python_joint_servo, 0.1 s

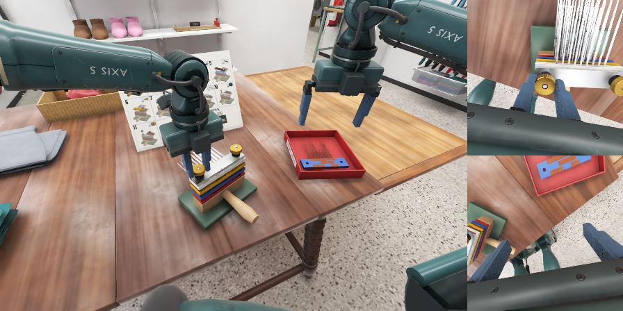R joints 112 64 -95 99 -78 102 56, 441 -343 242, 0 0 -100, -34 -94 0, 110. L joints 114 2 -115 81 -61 73 86, 455 -41 159, 0 0 -100, 28 -96 0, 29. Torso joints 328. Base. Camera 110 -24 488, 73 -21 -65, -28 -96 0
right.servo_j([1.946, 1.118, -1.659, 1.736, -1.370, 1.788, 0.978])
right.gripper.move(0.110)
left.servo_j([1.996, 0.038, -1.998, 1.417, -1.064, 1.273, 1.496])
left.gripper.move(0.029)
torso.move(0.328)
base.move(0.000, 0.000, 0.000)

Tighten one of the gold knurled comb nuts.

left.servo_j([1.946, 0.058, -1.934, 1.419, -1.136, 1.320, 1.009])
left.gripper.move(0.001)
